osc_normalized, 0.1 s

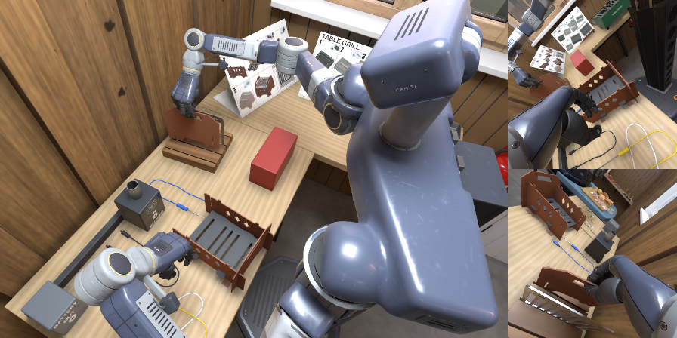R 562 -314 1062, 0 0 -100, 8 100 0, 0, tips 16 45 124, 24 52 125, 6 50 125, -10 40 60, -21 40 54. L 386 203 1091, 0 0 -100, 31 95 0, 22, tips 15 -28 124, 24 -66 125, 6 -65 125, -10 -40 66, -22 -39 59. Base. Camera 210 400 1793, 9 -60 -80, -97 -25 8

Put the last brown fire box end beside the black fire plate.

[0.003, 0.000, 0.012, 0.000, 0.000, 0.000, 1.00, 0.000, 0.000, 0.000, 0.000, 0.000, 0.000, 0.000, 0.000, 0.000, 0.000, 0.000, 0.000, 0.000, 0.000, 0.000, 0.000, 0.000, 0.000, 0.000, 0.000, 0.000, 0.55, 0.000, 0.000, 0.000, 0.000, 0.000, 0.000, 0.000, 0.000, 0.000, 0.000, 0.000, 0.000, 0.000, 0.000, 0.000, 0.000, 0.000, 0.000]
